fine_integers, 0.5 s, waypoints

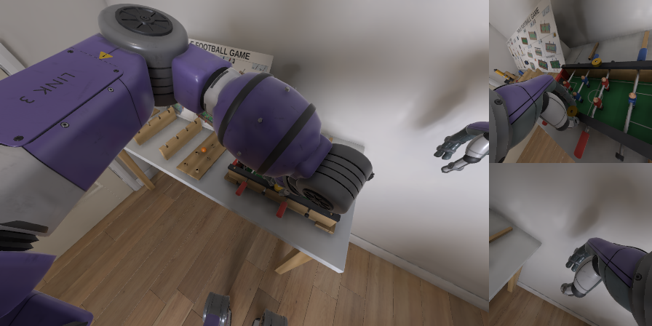R 541 -394 930, 0 0 -100, 96 -27 0, 34, tips 15 22 124, 23 72 126, 6 72 126, -10 40 66. L 414 -15 861, 0 0 -100, -81 -58 0, 20, tips 15 -29 125, 23 -65 126, 6 -64 125, -10 -40 66. Base. Head 14 52. Camera 179 18 1235, 60 15 -78, 25 -97 0
54075,-39352,93001,-25020,-18955,28,3448,1468,2213,12420,2324,7166,12576,640,7155,12551,-1006,4004,6611,41373,-1543,86112,27902,-14371,0,2015,1514,-2891,12473,2342,-6456,12577,632,-6355,12537,-1027,-4024,6571,0,0,0,2483,9007

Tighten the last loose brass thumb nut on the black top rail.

54070,-39341,93011,-25023,-18957,28,3433,1480,2296,12419,2306,7134,12497,638,7153,12477,-1008,4011,6559,41348,-1576,86125,16421,-26748,21,178,1699,-5313,11568,2216,-4866,12156,560,-5343,12100,-1027,-4028,6042,-15,-7,-3,2477,9001
